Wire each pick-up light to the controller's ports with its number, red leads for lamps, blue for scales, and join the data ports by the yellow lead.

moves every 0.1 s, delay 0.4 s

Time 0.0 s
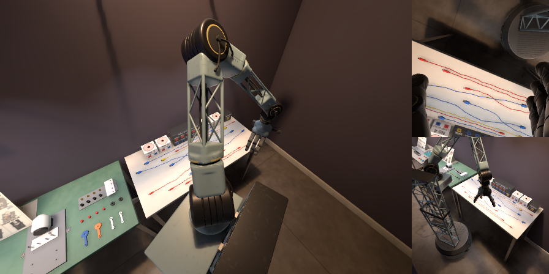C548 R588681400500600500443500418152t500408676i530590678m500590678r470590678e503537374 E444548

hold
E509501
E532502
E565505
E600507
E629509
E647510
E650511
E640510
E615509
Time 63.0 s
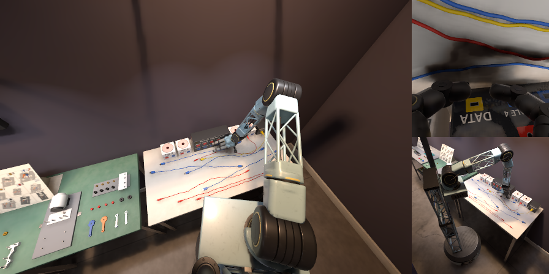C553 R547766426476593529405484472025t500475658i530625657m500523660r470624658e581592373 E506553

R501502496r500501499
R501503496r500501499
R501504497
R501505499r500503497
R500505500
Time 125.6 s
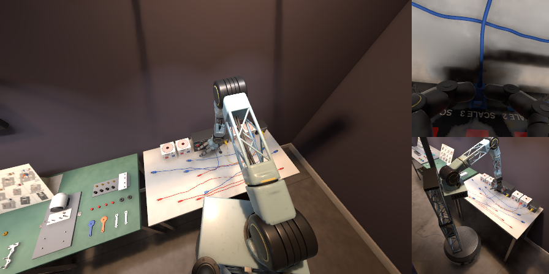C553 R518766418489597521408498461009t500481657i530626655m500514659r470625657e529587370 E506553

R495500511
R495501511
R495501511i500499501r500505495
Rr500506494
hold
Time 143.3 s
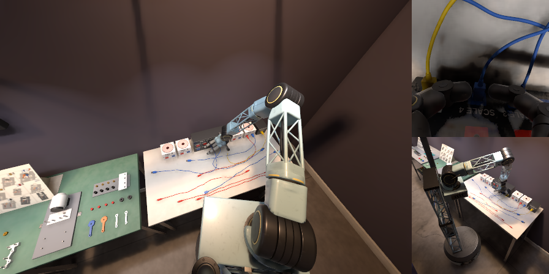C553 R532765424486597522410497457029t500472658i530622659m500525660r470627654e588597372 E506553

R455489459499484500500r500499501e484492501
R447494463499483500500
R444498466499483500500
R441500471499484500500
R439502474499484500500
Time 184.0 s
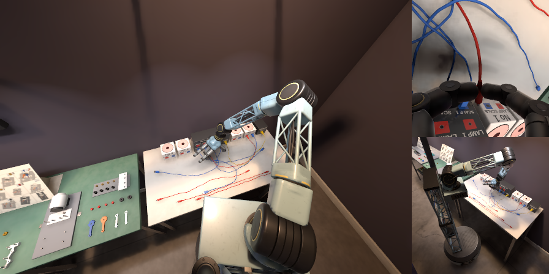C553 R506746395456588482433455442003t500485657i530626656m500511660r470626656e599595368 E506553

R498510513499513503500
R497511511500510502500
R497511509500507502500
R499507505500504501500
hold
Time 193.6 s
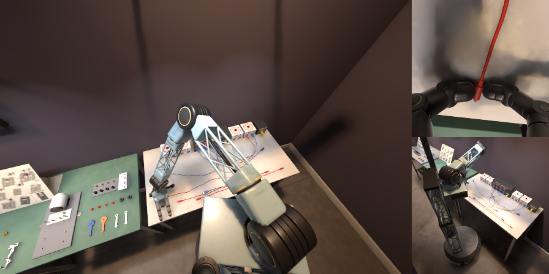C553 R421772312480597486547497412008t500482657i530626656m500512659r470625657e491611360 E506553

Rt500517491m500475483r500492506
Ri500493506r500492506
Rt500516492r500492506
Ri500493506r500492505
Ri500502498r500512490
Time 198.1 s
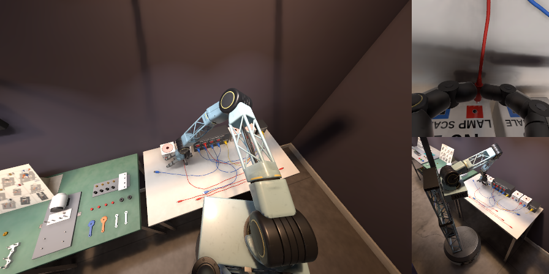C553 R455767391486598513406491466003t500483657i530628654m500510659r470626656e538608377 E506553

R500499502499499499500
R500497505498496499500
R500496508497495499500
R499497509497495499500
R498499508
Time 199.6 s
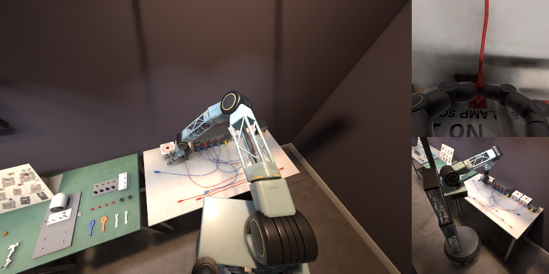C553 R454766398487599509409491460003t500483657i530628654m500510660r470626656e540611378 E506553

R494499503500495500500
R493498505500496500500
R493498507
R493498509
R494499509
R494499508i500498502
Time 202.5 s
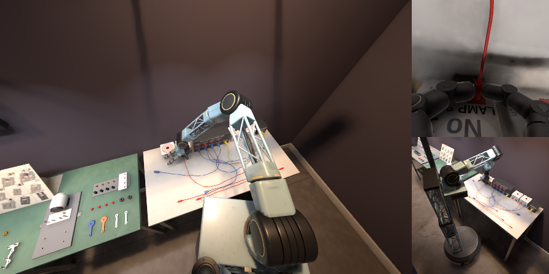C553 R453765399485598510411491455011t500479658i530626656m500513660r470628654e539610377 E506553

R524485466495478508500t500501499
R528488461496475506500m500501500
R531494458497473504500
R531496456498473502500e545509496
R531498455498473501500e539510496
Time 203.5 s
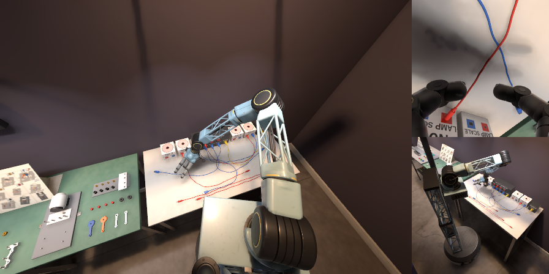C553 R473754369471594485457473414036t500469658i530625657m500528660r470625657e580608377 E506553

R532505456500473501500
R532505458502473501500
R531508458504474501500e502498499
R529510460505474502500
R526516465507476503500
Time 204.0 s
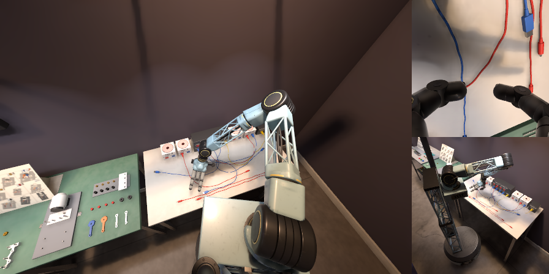C553 R489755348479594475502475403036t500469658i530625657m500528660r470625657e588609375 E506553

R521519473509479505500e503514501
R512522483509486505500e511527500
R506520492507492505500e516530498
R502512497504496503500e511521498
R501504499502499501500e505507499
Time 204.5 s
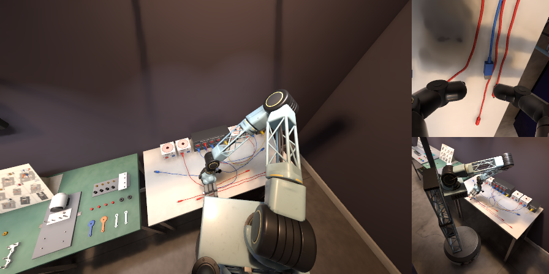C553 R504760329485596477545485412036t500469658i530625657m500528660r470625657e589611375 E506553

R500500500e500501500
Re499501500
hold
R500501500t500504500m500497500
R499501500499500499500t500505500m500495500
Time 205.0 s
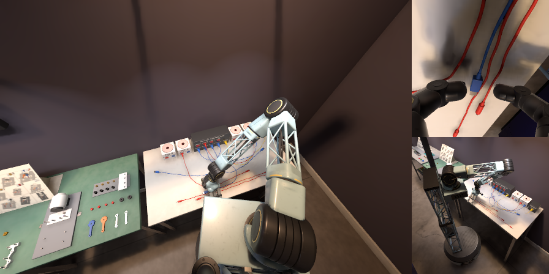C553 R506767326482597483555496416036t500469658i530625657m500528660r470625657e594619374 E506553

R498503499498501499500
R497505499498502498500t500504500m500496500
R496507499498502498500t500500499i500499501m500497499r500499501
R496507499497502498500t500504498i500496503m500491496r500496503
R496507499t500501500i500500499m500500501r500499500
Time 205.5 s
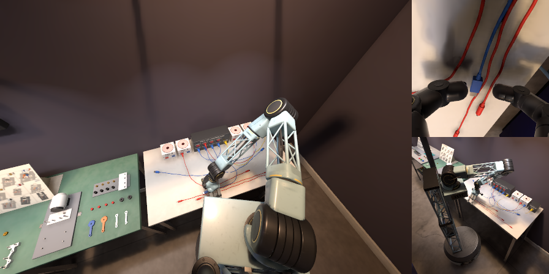C553 R506768326483597483555495416029t500472658i530625657m500525660r470625657e592619375 E506553

R499506499498501499500t500501500i500500499m500498500
R500505502t500500501i500503498m500504502r500503497
R498502506500502500500
R496500509500503500500
R496500509500504500500e504502499
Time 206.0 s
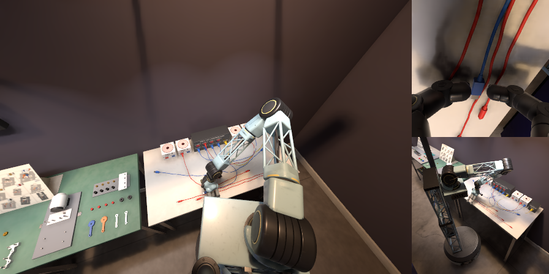C553 R504771325484597479552490415020t500476657i530622659m500519659r470622659e588621376 E506553

R497500509500503500500
R497500509500503500500
R497500509502502501500
R498502504504502502500
R500502500504501502500
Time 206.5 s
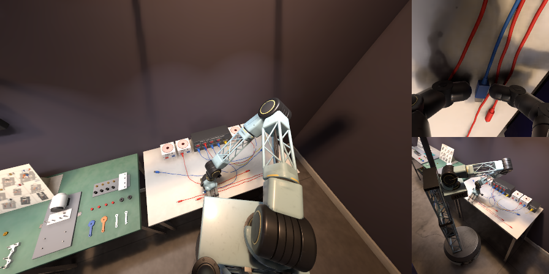C553 R503771328484597479548489413023t500476658i530624658m500522660r470624657e588621376 E506553

R501501500503500502500
hold
R499500500t500499501
hold
R501500499500501500500t500502501m500499500
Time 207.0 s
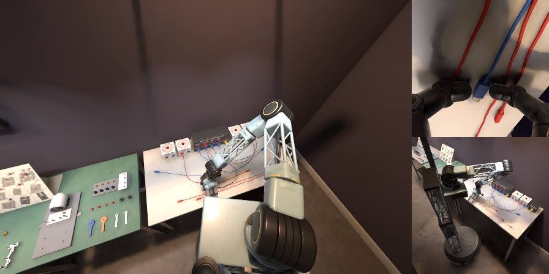C553 R502772331481597484545494411023t500476657i530624658m500522660r470624657e591624375 E506553

R504500499500508500500t500505500m500495500
R506501498500514500500
R506501498500512500500t500504500m500495500
R503502499t500503500m500495500
Rt500501499m500495498r500500501
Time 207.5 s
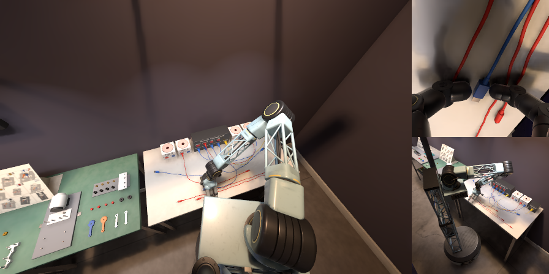C553 R502771331481597485545495411022t500476658i530624658m500522660r470624657e594625374 E506553

R500502500t500508495i500497502m500484491r500497503
R500503500t500514492i500494505m500475484r500493506
Rt500517490i500491507m500473482r500493506
Ri500493505m500473483r500492506
Ri500494504r500492506
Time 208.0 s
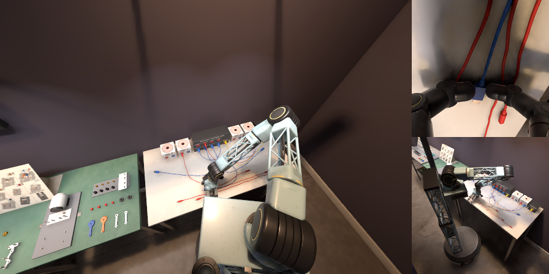C553 R504772331479597488533495406013t500481657i530624658m500517660r470625656e601629372 E506553

Rt500517491i500494504r500492506
Ri500495504m500473482r500492505
Ri500495504r500492505
Ri500508494r500515488
Ri500512490m500472482r500516488
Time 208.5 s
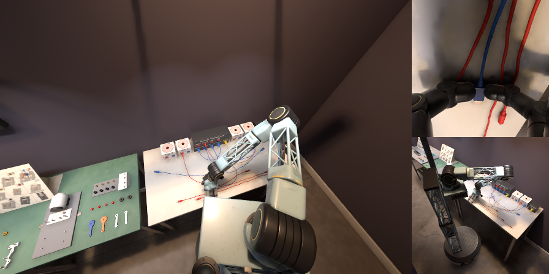C553 R504772330479597487533494406010t500482657i530614666m500515659r470614666e600629373 E506553

Ri500513488r500515488
Ri500505495r500507494
Ri500499501
Ri500498502
hold
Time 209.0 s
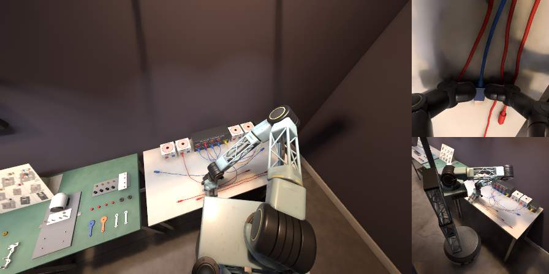C553 R504772331479597487533495406010t500482657i530621661m500515659r470621660e600629372 E506553

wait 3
R499500501499500496500
R499497501498500492500
R498492502497501489500
R498487502497502487500e456474511
R498483504496504484500e454473510
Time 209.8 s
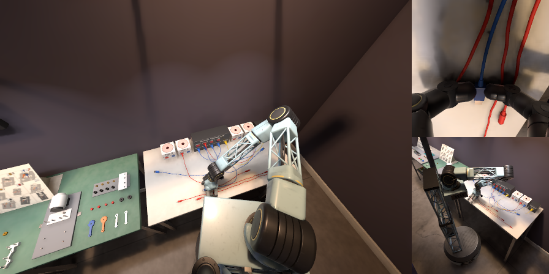C553 R504772331480597488532494406009t500482657i530620661m500515659r470626655e599629373 E506553

R496482507495506482500e455477508
R492481512494510483500
R488481518494513484500
R486483523494515487500
R483487528495517490500e488502501
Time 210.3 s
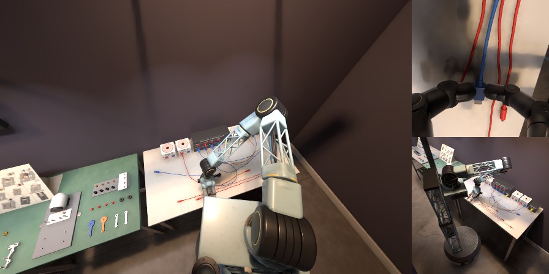C553 R504766332502598482524482405009t500482657i530620661m500515659r470626655e579617378 E506553

R482490531496519493500
R482492532497520496500
R482493532499521498500
R482496532500521499500e507506500
R482497532500521500500
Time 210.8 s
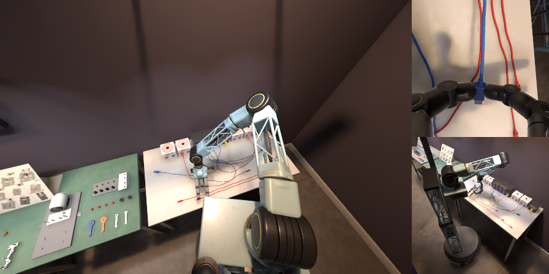C553 R497758343516594470493471405009t500482657i530620661m500515659r470626655e571614378 E506553

R482498532500520500500
R483499532501520500500
R482499532502521500500
R482499532502521501500e503505500
R483500532502521501500
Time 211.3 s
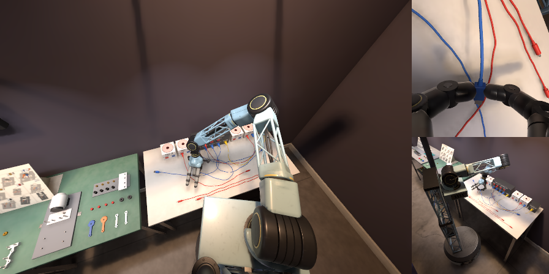C553 R487756359506593464459470414009t500482657i530620661m500515659r470626655e572617378 E506553

R484502531504520501500
R485504529506520501500
R486505526508519502500
R488506525510518502500e491488500
R490508522513517501500e482481500
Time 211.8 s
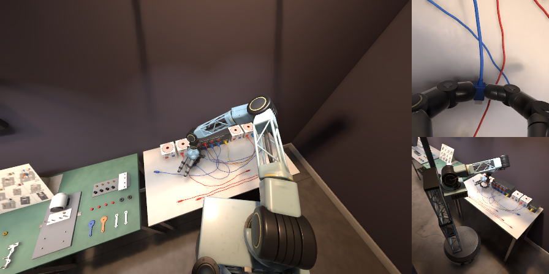C553 R478756376494594467431472433009t500482657i530620661m500515659r470626655e571619379 E506553

R491510519515515500500e473474499
R492510515516513499500e463470498
R494509512516511499500e455469496
R496508510515509499500e451470494
R497508507514506498500e453477493
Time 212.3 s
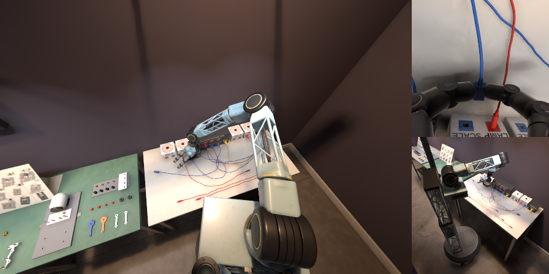C553 R472760388485598487413481454009t500482657i530620661m500515659r470626655e564612379 E506553

R498507506513504498500
R498505504512502498500
R499503502509501499500e481498497
R499501501
hold
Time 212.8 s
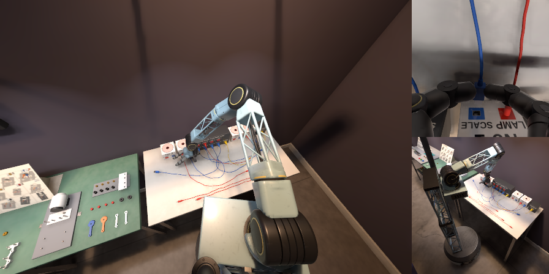C553 R470765394488598513407493464009t500482657i530620661m500515659r470626655e544601377 E506553

hold
hold
hold
R500499503499498499500
R500499507498496499500
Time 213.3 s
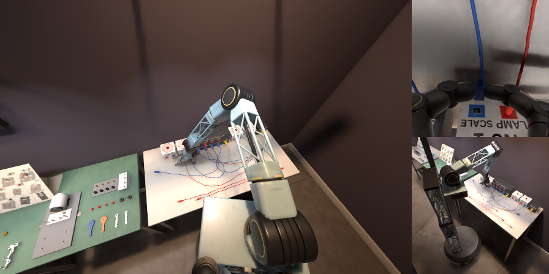C553 R469766395489597520406497465009t500482657i530620661m500515659r470626655e539600376 E506553

R498498510498496499500
R497499509
R497499507
R498500506
R498499506
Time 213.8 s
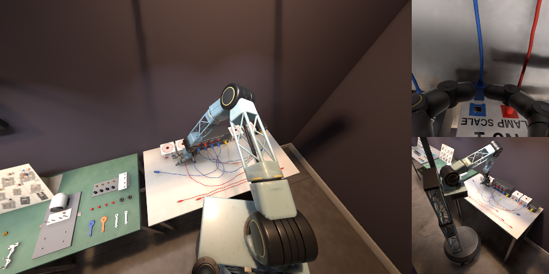C553 R469765397489598518408497461009t500482657i530620661m500515659r470626655e538599375 E506553

R499499505
R499500504
R499500504
hold
hold
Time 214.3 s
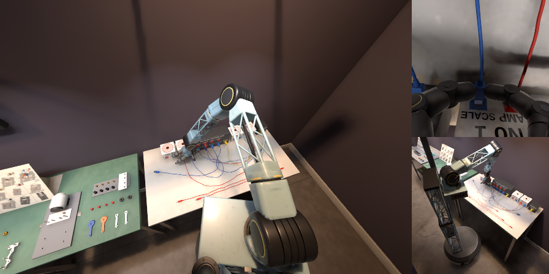C553 R468765400489598518408497461009t500482657i530620661m500515659r470626655e537600375 E506553

hold
R498500503500497500500
R496500505500496500500
R495500508500496500500
R494500509
R494500509
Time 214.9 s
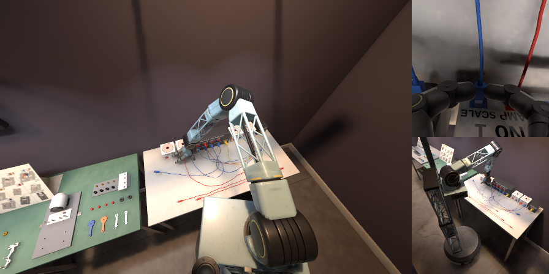C553 R467765401489598518409497460009t500482657i530620661m500515659r470626655e537600376 E506553

R494500510
R494500510
R494500510
hold
hold
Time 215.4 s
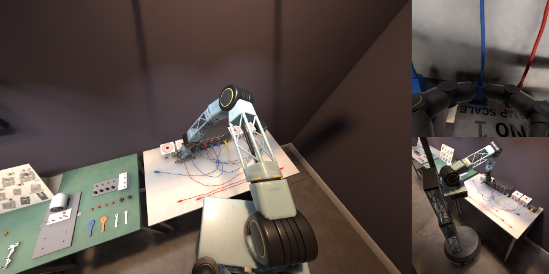C553 R466766404489598517410497457010t500482657i530620661m500515659r470626655e537601376 E506553

R496499506
R498499502
R499500499r500499501
R500500498
R500500498
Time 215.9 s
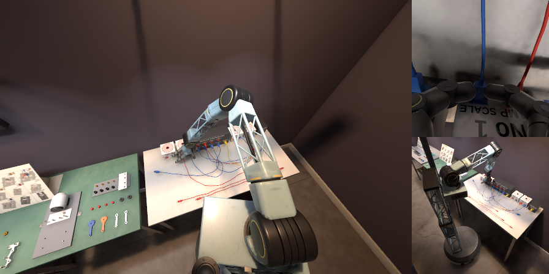C553 R466766404488598517410497456010t500482657i530620661m500515660r470626655e536601376 E506553

Rr500501499
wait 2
Rt500509496m500485492
Rt500499500m500499500r500500501
R500500498501500501500m500500501
Rm500501500
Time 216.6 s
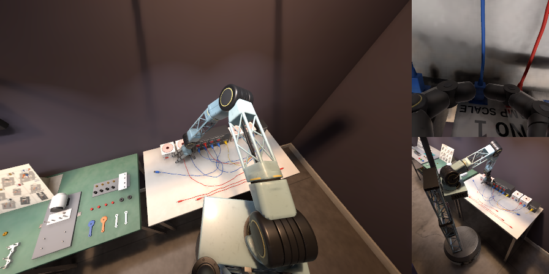C553 R467765403489598518410497457009t500482657i530620661m500515660r470626655e537600375 E506553

Rt500500499
R501500500t500499499m500501499r500501499
R501499500501500500500t500495500m500505499
R501497500t500491500i500502498m500510499r500500499
R502492498498500496500i500503497m500511499e499495499
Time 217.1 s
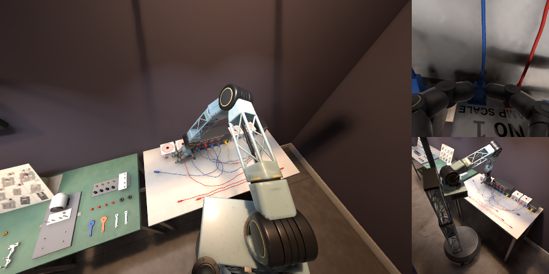C553 R467765403488598518410497457013t500480658i530620661m500516661r470625657e536600375 E506553

R505486496494500492500t500495500i500504496m500506500r500501499
R511478492490501488500t500499500r500504496
R517473487487501485500
R530468483486502483500i500503497m500499500r500504497
R543466481486502483500e521486499
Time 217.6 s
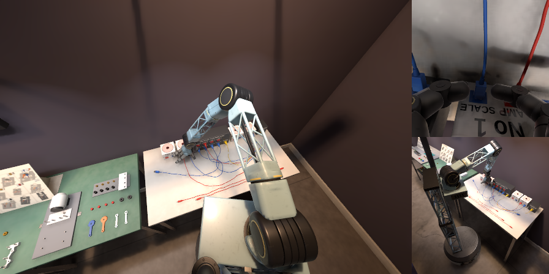C553 R468763402493598516410500457032t500472657i530620662m500527660r470621660e536599375 E506553

R555468480487506486500r500502498e529481498
R562473480490511490500i500503497e536479497
R565480481493518493500i500503497e540478496
R565485481495524495500i500503497e545480495
R565490481496528497500
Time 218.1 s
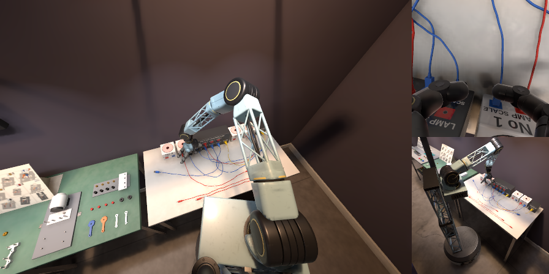C553 R485748394517598495410514459031t500472657i530618663m500526660r470625656e545591374 E506553

R566493482497529499500i500505496
R567497481497529500500
R567499482498528500500e555488487
R566503482498528500500i500505496e555492486
R566506483499528500500i500505496e554494484
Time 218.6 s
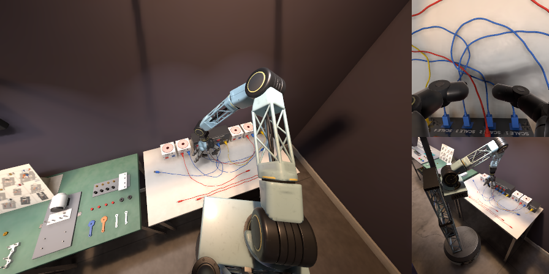C553 R517741384518596480402518495031t500472657i530616664m500526660r470625656e567580371 E506553

R566510482500528500500
R565513482502528500500
R563517483505528500500i500502498
R561521484508526499500
R548521487508521498500
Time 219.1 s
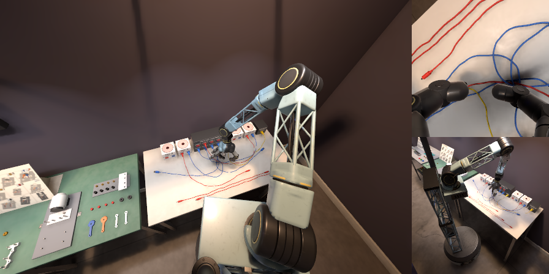C553 R549742376506596473411518542031t500472657i530623658m500526660r470625656e593575363 E506553

R530516492508514497500e491496502
R518513496507509496500i500503497
R514512496507507496500
R515512496507507497500
R512511495506506497500
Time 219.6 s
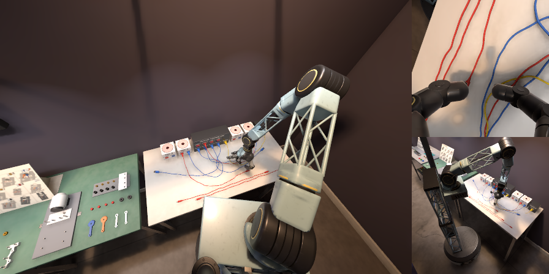C553 R575752369498598483435512575031t500472657i530623659m500526660r470625657e602573359 E506553

R508510496505505497500
R504507499504503496500
R503506500504503496500
R503507499504503497500
R504507499504503497500
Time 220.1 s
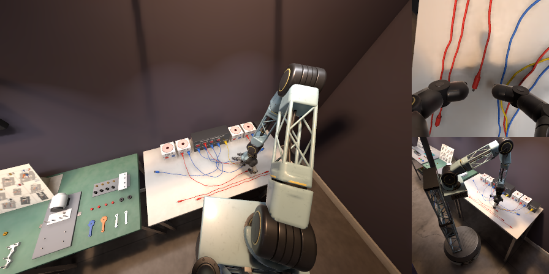C553 R582758367501600493445507584031t500472657i530622659m500526660r470625657e581573365 E506553

R504507500504503497500
R504507499505503497500
R503508499505503496500
R502511499507503495500e445528504
R502513500508503494500e444532503
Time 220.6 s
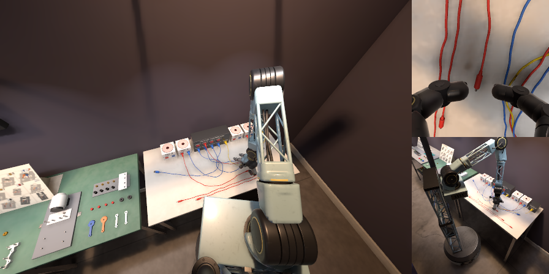C553 R584761367506600499451504587031t500472657i530622659m500526660r470625656e556579371 E506553

R502510500506502495500e459526501
R501504500e477513499
Re492504499
hold
hold
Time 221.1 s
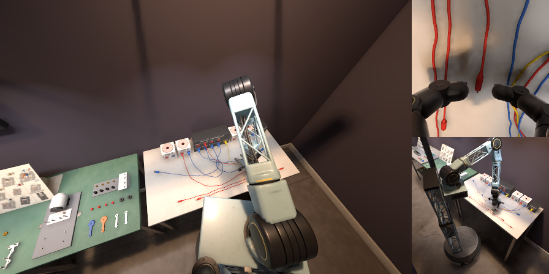C553 R586767367513599509455498589031t500472657i530622659m500526660r470625656e534591372 E506553

R500505501500503499500t500503500i500502498m500497500
R502508501500506499500t500505500m500495500
R502511501500508500500
R503510501500508500500i500503497m500495500
R502511501t500503500m500495500
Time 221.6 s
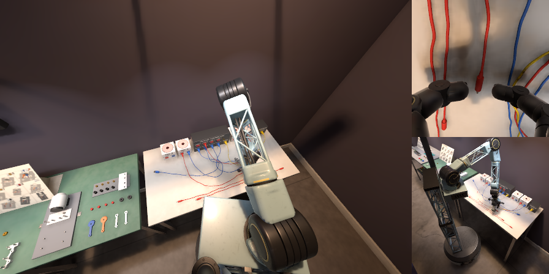C553 R586767367515598510457498590030t500472657i530622659m500526660r470625656e531592372 E506553

R500510501
R500508500t500503500m500495500
R500505499t500504500m500495500
hold
R499504500t500503501m500495500
